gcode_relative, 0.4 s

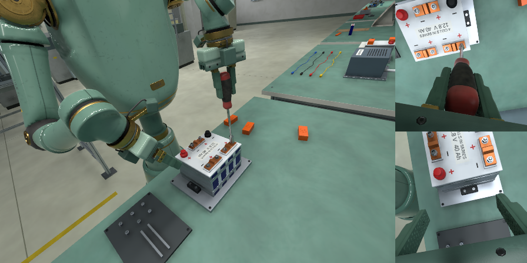R 346 -170 200, 1 50 -86, 100 -1 0, 94. L 405 44 306, 8 0 -100, 43 90 3, 30. Base. Camera 680 -335 504, -61 55 -57, 73 66 -15

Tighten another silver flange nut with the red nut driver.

T2 G91 G1 X-2.6 Y-1.0 Z-0.8 A3.3 B1.3 C-47.4 S19.9
